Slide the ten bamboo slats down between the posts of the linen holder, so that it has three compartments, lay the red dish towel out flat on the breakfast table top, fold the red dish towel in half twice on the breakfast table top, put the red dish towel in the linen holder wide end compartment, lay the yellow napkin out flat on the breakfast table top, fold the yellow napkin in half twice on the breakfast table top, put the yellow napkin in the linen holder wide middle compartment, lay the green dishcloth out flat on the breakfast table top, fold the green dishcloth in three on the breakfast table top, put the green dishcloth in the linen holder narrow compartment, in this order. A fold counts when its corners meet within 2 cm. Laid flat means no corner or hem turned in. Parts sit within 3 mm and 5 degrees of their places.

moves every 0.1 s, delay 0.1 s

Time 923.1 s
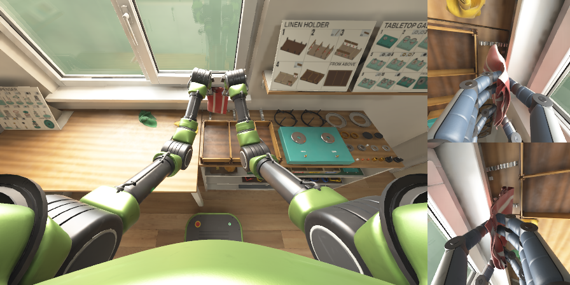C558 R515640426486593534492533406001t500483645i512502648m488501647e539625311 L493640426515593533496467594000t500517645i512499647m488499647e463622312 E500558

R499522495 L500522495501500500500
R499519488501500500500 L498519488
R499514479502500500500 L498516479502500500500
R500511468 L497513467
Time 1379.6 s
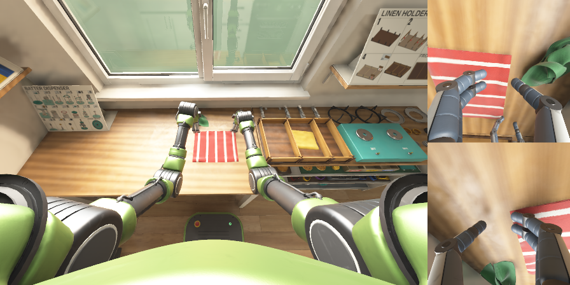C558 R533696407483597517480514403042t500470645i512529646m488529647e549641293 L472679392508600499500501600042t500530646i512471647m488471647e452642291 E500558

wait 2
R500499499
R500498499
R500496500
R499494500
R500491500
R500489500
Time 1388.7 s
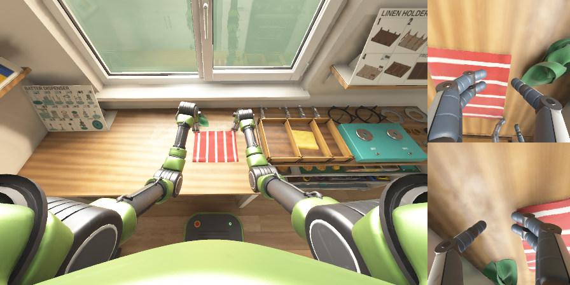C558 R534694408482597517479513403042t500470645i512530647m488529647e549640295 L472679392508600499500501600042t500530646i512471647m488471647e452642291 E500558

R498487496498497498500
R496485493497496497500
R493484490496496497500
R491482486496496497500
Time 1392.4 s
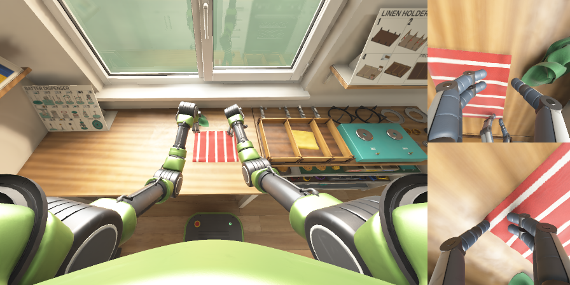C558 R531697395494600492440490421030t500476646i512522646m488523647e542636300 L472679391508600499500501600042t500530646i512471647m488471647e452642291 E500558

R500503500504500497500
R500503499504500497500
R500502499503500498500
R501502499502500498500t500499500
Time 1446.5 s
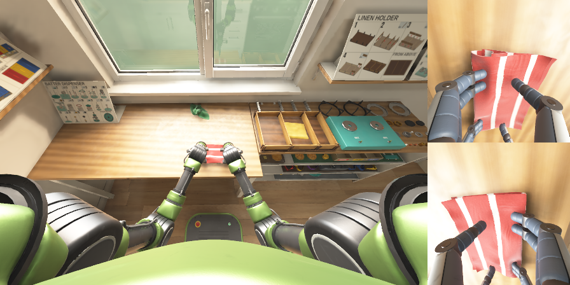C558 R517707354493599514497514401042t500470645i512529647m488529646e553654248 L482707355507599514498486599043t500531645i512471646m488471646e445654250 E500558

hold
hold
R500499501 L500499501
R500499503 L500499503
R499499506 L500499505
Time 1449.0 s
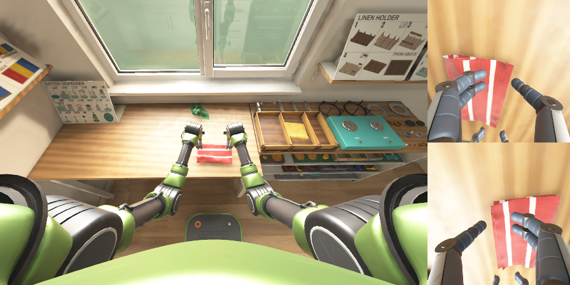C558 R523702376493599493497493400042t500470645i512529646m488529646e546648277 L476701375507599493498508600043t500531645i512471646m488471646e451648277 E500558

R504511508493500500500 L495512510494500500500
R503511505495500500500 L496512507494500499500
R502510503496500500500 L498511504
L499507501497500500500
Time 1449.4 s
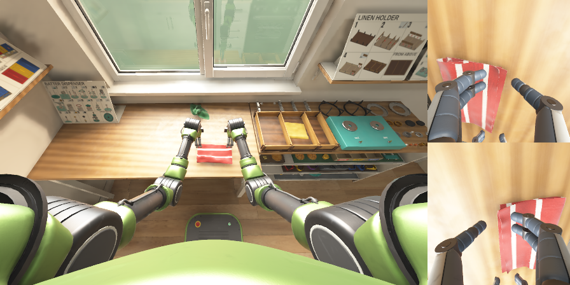C558 R524705379493599485497485401042t500470645i512529646m488529646e545645285 L474704378507599485498515599043t500531645i512471646m488471646e452645285 E500558

R501503500
hold
hold
hold
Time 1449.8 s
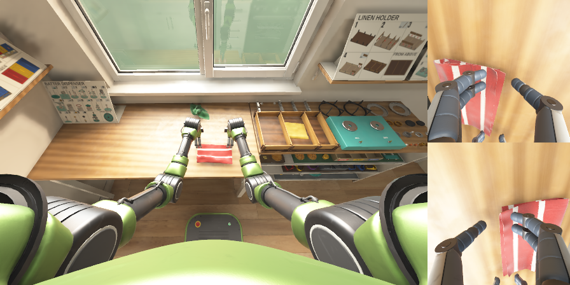C558 R524706379493598483497483402042t500470645i512529646m488529646e545644286 L474706379507598482498518598043t500531645i512471646m488471646e452644287 E500558

R500496495t500495500i500505500m500504500 L500496496501500500500t500505500i500495500m500495500
R500492490501500500500t500487500i500514500m500513500 L499492491502500500500t500513500i500487500m500487500
R500487482503500499500t500479500i500521500m500521500 L499487484503500500500t500521500i500479500m500479500
R500484476504499499500t500478500i500522500m500522500 L499484478504500501500t500521500i500478500m500478500
R501485472505499499500 L500486475504501501500m500485500
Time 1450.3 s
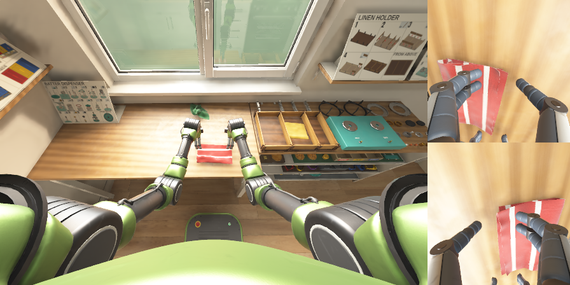C558 R524705377493598484497484401066t500458646i512541647m488541647e546646283 L474704377507598484498516599066t500543645i512459647m488459646e452645283 E500558

R501488470504499499500i500508500 L501489474504501502500t500507500
R502493469502500498500 L502495473
R502498469500500498500 L502499472501500502500
R502502470498499497500 L502503473499501503500
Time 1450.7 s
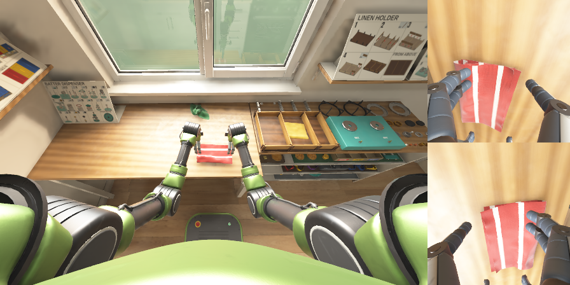C558 R525701369494599489498489401095t500443645i512555647m488555647e547650274 L474701370506599488498512599095t500557645i512445647m488445647e451649275 E500558

R502505474498499497500 L501504477498501503500
R501508482498499497500 L501506484
R501512489 L500508491498500502500
R500514496 L501512495
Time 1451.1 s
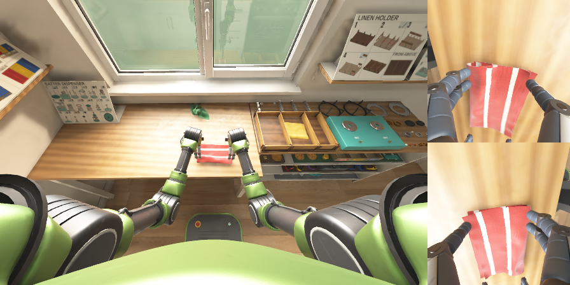C558 R525702361497599487498487401095t500443645i512556647m488555647e548652267 L474702362503599487499513599095t500557645i512445647m488444647e450651269 E500558

R501516498 L501514497
R500515499 L501514498500500500500
R500512499501500500500 L500512498502500500500
R500510498504500500500 L500509498504500500500
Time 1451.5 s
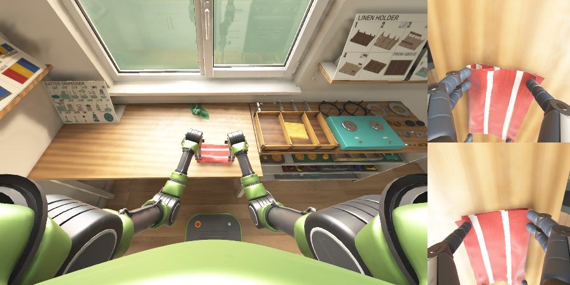C558 R526707360498599486498486401095t500443645i512556647m488555647e548652266 L474706361502599486499514599095t500557645i512445647m488444647e450651268 E500558

R500508498507500500500 L500507498507500500500
R501508497508500500500 L500506498508500500500
R501507497508500500500 L500506498508500500500
R501506497506500500500 L500505499507500500500
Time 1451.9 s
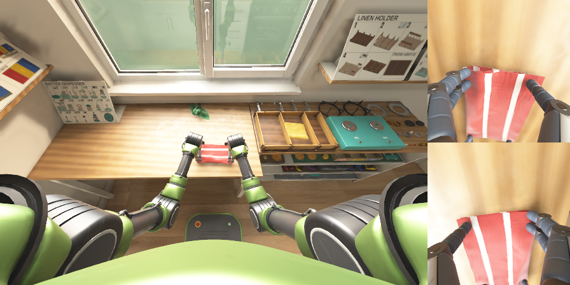C558 R526709360498600493498493400095t500443645i512556647m488555647e549653263 L474709361502600492499508600095t500557645i512445647m488444647e449652266 E500558

R501505498505500500500 L500504499506500500500
hold
Lt500501500
Rt500499501
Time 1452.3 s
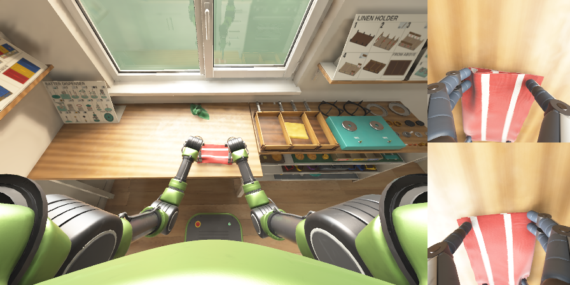C558 R526710360498600499498499400096t500444645i512556647m488557646e550653260 L474710361502600499499501600095t500556645i512445647m488444647e448653262 E500558

hold
Rt500498500m500498501
Li500499500
hold
Lt500502500
hold
Rm500497502
R500501499 L500499500
R500497499 L500495500i500499500
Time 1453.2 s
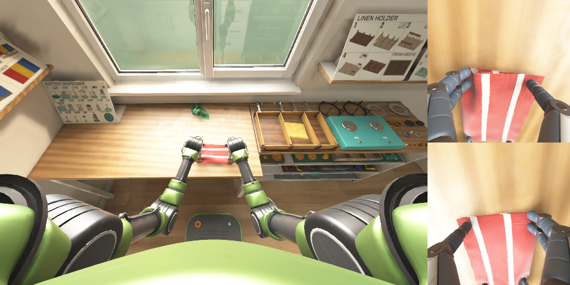C558 R526710360498600499498499400096t500443646i512556647m488557646e550653260 L474710361502600500499500600096t500557645i512444647m488444647e448653262 E500558

R500494499m500497501 L499491500
R500491498 L499488500
R500490498t500502500i500498500m500499500 L499489499t500499500
Rt500507501i500495501m500498500 L500492499t500499500
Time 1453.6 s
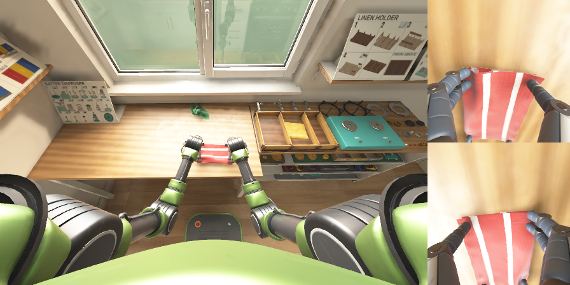C558 R526708359498600499498499400096t500442646i512556647m488555648e550653259 L474708361502600499499501600097t500558645i512444647m488444647e448653261 E500558

Rt500511501i500492501m500495500
Rt500499500i500502500m500502499
Rt500495499m500503499
hold
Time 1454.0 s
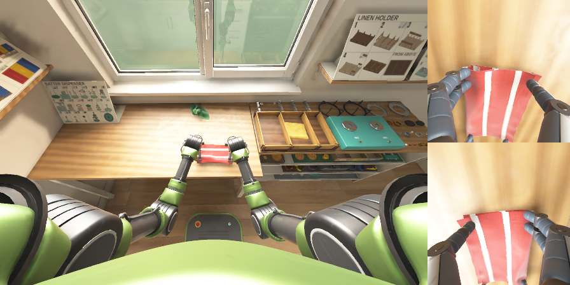C558 R526707359498600500498500400085t500449646i512551647m488552647e550653259 L474706361502600499499501600096t500557645i512444647m488444647e448653261 E500558

hold
hold
R492496500499500501500t500502500i500499500m500499500 L501497501499500500500t500491500i500508500m500509500
R484493501498500501500t500510501i500494501m500493501 L502494503498500499500t500488500i500512500m500512500
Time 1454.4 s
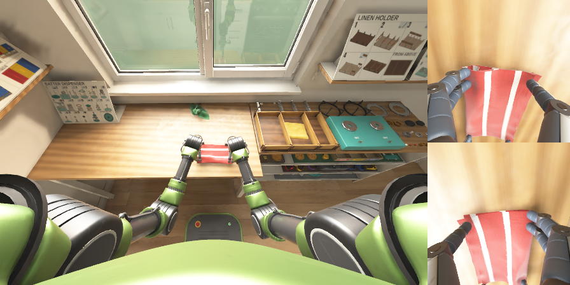C558 R526707359498600500498500400095t500443645i512556647m488556647e550653259 L474706361502600499499501600096t500557645i512444647m488445647e448653261 E500558

R474490503496500502500t500503500i500499500m500498500 L503491506496500499500t500488500i500512500m500512500
R467489503495500502500t500509500i500493500m500492500 L503490507495500499500t500496500i500503500m500503500
R465490503494500503500t500497499i500500499m500501499 L503491508494500499500t500486499i500510500m500511500
R466491503493500503500t500496500 L503492508494500499500t500497500i500503500m500503500
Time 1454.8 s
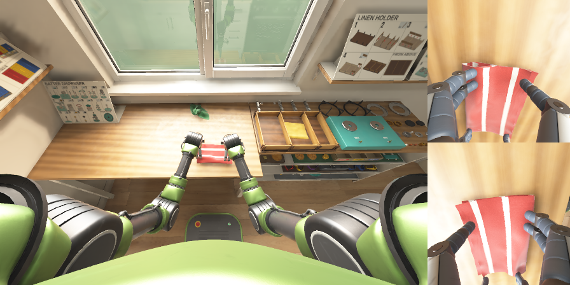C558 R518704360497600496498496400082t500451646i512551647m488550647e548653262 L475704363502600495499505600072t500545645i512455647m488456647e449652264 E500558

R473494503493500503500 L502494506493500499500t500486498i500511499m500511499
R480496502493499503500m500502500 L502496505493501499500t500504500i500499500m500498500
R488500501495499502500 L501501503
R494505501496500501500 L501505501496500500500
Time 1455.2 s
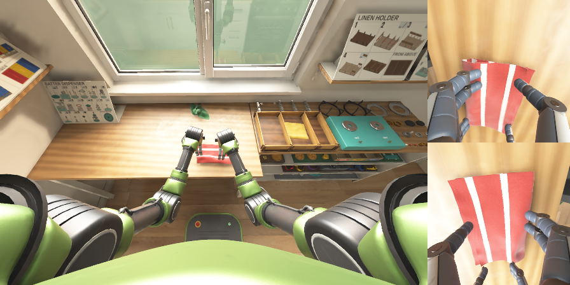C558 R509702361494599488499488401089t500446646i512553646m488553646e544651269 L476702365504599488499512599059t500538645i512461647m488462646e451651270 E500558

R498510500 L501510500498500500500
R500514499 L501513500
R500514499 L501514499
R500514499 L500513499501500500500
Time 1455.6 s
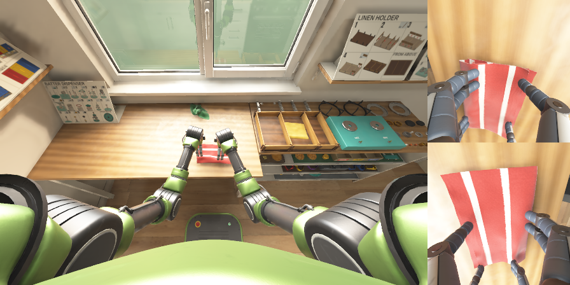C558 R508705361493599485499485401090t500446646i512553646m488553646e543650271 L476705365504599485499515599066t500542645i512459647m488459647e451650273 E500558

R500511499503500500500 L500511498504500500500
R500509499507500500500 L500508498506500500500
R501508497509500500500 L501507497509500500500
R501508496509500500500 L500506497509499500500
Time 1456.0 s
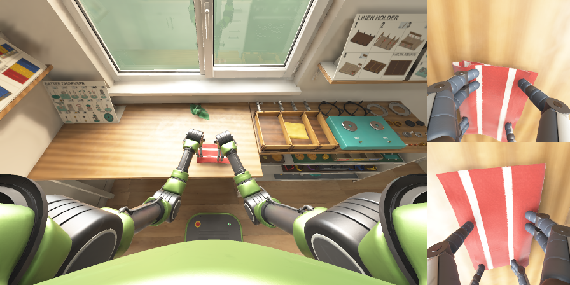C558 R508708362493599490499490401088t500447646i512553646m488553646e544651270 L476709365504599489499511599066t500542645i512459647m488459647e451650271 E500558

R501506497507500500500 L501505497508499500500
R500505498506500500500t500498499 L501504497506500500500t500501501
L500503498504500500500m500499500
Rt500498500 L500503498
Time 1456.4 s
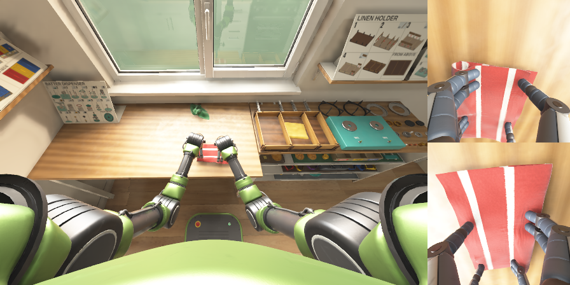C558 R508710362493600499499499400089t500447645i512553646m488553646e545652266 L476709366504600498499503600066t500542645i512460646m488459647e450652267 E500558

Li500498500
hold
Li500498501
Rt500498500
Ri500499501
Li500498501
Rm500499500 Lm500498501
Rm500499501 Lt500501499m500498500
hold
R501502498t500496500i500502501m500502501 Li500498500
R501501498t500487500i500510501m500511500 L499501498
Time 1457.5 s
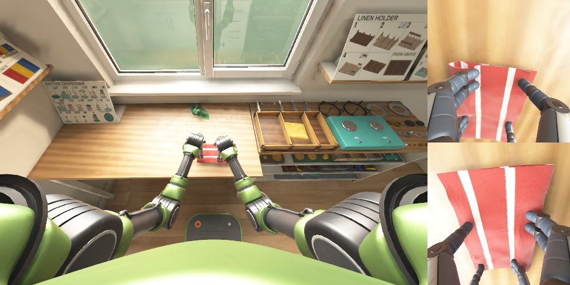C558 R508710362493600499499499400090t500446645i512553647m488553647e545652265 L477709366504600499498501600067t500543645i512459647m488459646e450652266 E500558

R501499498t500486499i500512500m500512499 L499499498
R501496498t500488499i500512499m500512499 L499495498
R500492497t500495499i500508498 L498490498i500498501
R499486498501503500500t500503501i500501500m500500499 L498485499
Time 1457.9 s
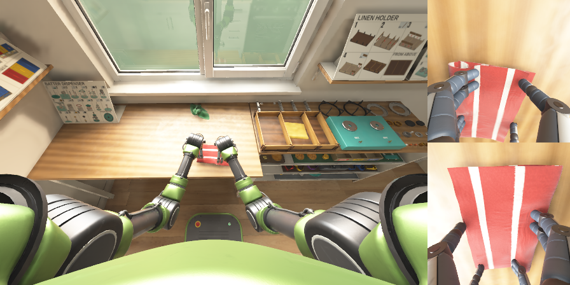C558 R508709361493600499499499400114t500432645i512564647m488564647e546652264 L477709365504600498498502600068t500543645i512458646m488458646e450652265 E500558

R498483499500506500500t500513502i500492501m500490501 L497482501500499499500m500501500
R498480501500509499500t500504500i500499500m500499500 L494481505t500499500i500501499
R499478503500511499500t500510501i500492501m500493501 L490480509499498498500i500502499
R500477504500512499500t500497499i500501499m500502499 L487479515
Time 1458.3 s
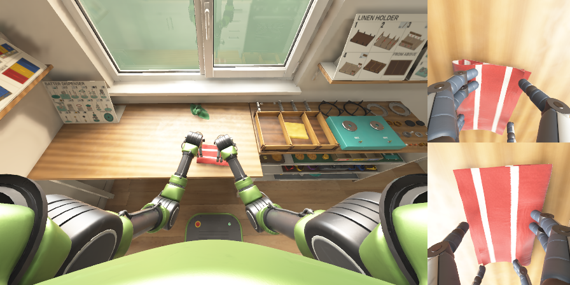C558 R508705361493600499494499400105t500439646i512562647m488561647e545652265 L476704366504600499498501600069t500543645i512457647m488458646e449652266 E500558

R500477505500513499500 L484478519498498498500
R500479505500511499500 L485479520
R499483504500509499500m500502500 L487484517
R499488503 L492489511499499499500
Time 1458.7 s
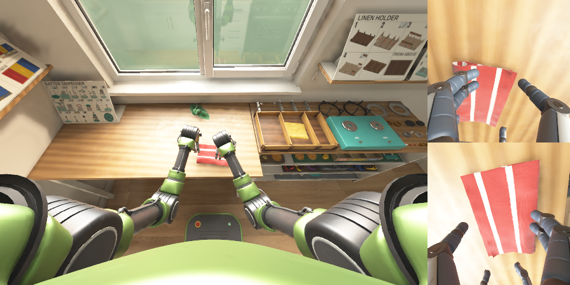C558 R508698363494600500481499402108t500437645i512562646m488562646e544651267 L471698371506600497496503600067t500542645i512458646m488458646e449651271 E500558

L496494505
hold
hold
hold
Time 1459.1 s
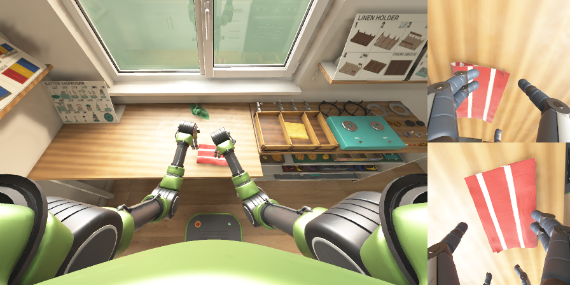C558 R508695363495600500476499403110t500436645i512563646m488563646e543651268 L469695374507600496495504600067t500542645i512458646m488458646e449650274 E500558

R500500499500504500500 L495498497501499500500
R500500498500508500500 L491496495
R501499497499514499500 L484494492501497500500
R501499495499518499500 L480492491502496500500
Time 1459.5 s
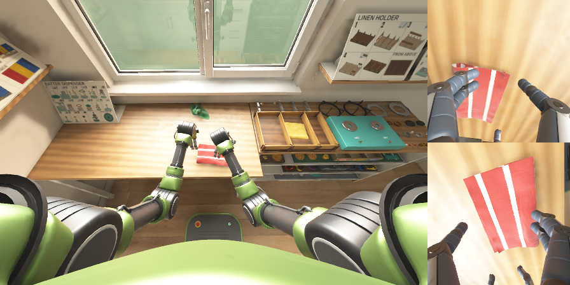C558 R508695363495600501471499404110t500436645i512563646m488563646e543651268 L467695373507600497494504600067t500542645i512458646m488458646e449650273 E500558

R501499494499521498500 L478491489502496500500
R501500494500523498500 L477491488502496500500
R501501494500523498500 L477491488502496500500
R500501494500523498500 L478491488502495500500
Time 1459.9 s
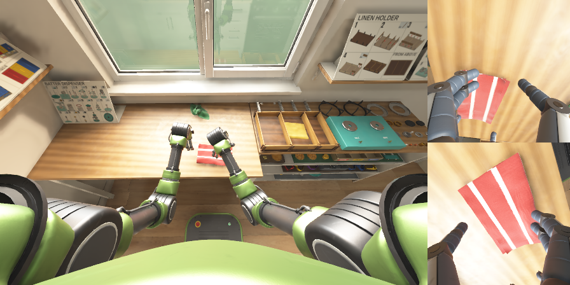C558 R508695362497600501451499413110t500436645i512563646m488563646e541650270 L461692370508600499490502599067t500542645i512458646m488458646e447651269 E500558

R500501495499523498500 L479491487502495500500
R500501495499523498500 L481490487502495500500
R501502495499523498500 L482491487501495500500
R501502496499523498500 L483492488502495500500
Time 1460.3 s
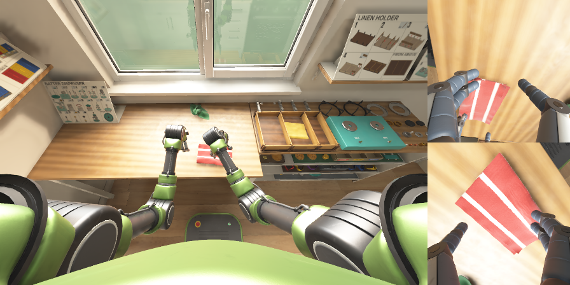C558 R508696360499600501430500428110t500436645i512563646m488563646e539649272 L454689366508600502485499599067t500542645i512458646m488458646e445652264 E500558

R500502496499522499500 L484493488501496500500
R500502496500521500500 L484492488502497500500
R500502495500521500500 L485492488501497500500
R500502495500520500500 L486492487501497500500
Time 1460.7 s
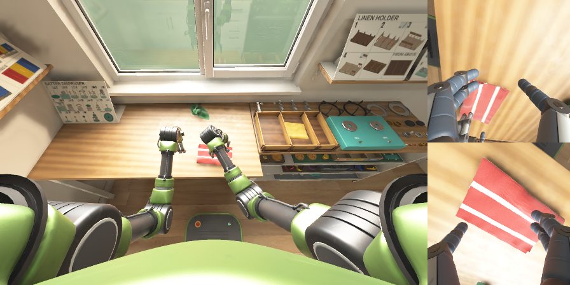C558 R508697359500600500415500447110t500436645i512563646m488563646e537648275 L449687363508600504480498598067t500542645i512458646m488458646e444653260 E500558

R501503495500520500500 L487492486501497500500
R501504495500520501500 L487492486501497500500
R501505495499520501500 L488493486502497500500
R501506496499520501500 L489493486502497500500
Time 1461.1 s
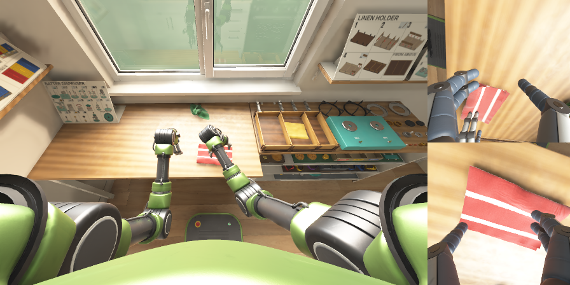C558 R508698358499600501406499467110t500436645i512563646m488563646e536647277 L445685359508600505477497597067t500542645i512458646m488458646e444654256 E500558

R501507497499519500500 L490494487501497500500
R501508497500519500500 L492495488501497500500
R501508497500518500500 L493496490501497500500
R501508498500516501500 L493497491
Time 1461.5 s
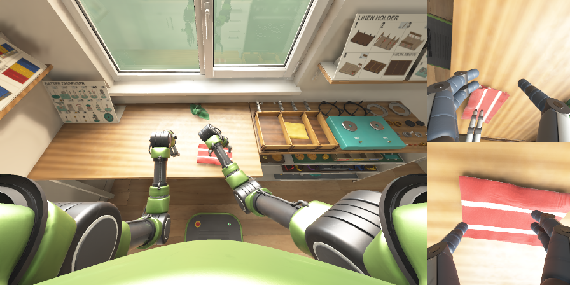C558 R508700357499600500401499488110t500436645i512563646m488563646e534646279 L441683355508599507474495596067t500542645i512458646m488458646e443654252 E500558

R501509499500511501500 L494498493501498500500
R501510499500506500500 L495498494
R501511499 L497499494501499500500
R500512499 L498499494501499500500
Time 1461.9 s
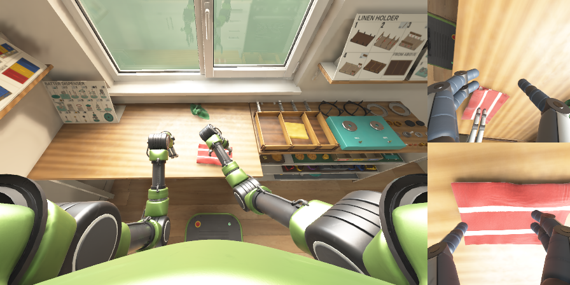C558 R509703357499600500400499500110t500436645i512563646m488563646e534645281 L439683353508599508472494596067t500542645i512458646m488458646e443654249 E500558

R500514500 L499499494501499501500
R500514500 L500500494
R500513499 L500500496501499501500
R500510499500500500500
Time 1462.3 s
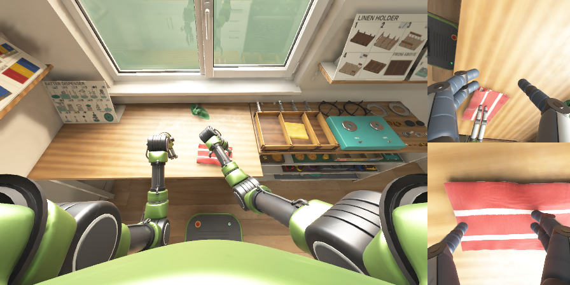C558 R508708357499600500400499500110t500436645i512563646m488563646e534645282 L439683352508599509471493595067t500542645i512458646m488458646e443654247 E500558

R500506499
hold
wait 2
R500501500500497500500
R499501501500494500500 L501499499
